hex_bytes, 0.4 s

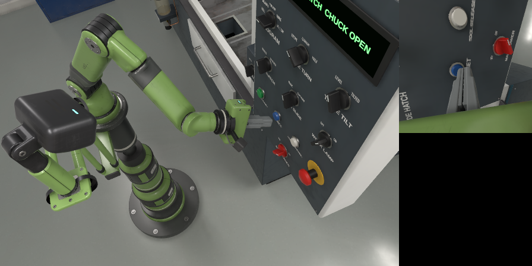R 105 693 468, 89 40 20, -28 85 -45, 0. Camera 1722, -11 83 54, 99 13 0

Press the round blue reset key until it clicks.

8027D9852800800800FF4
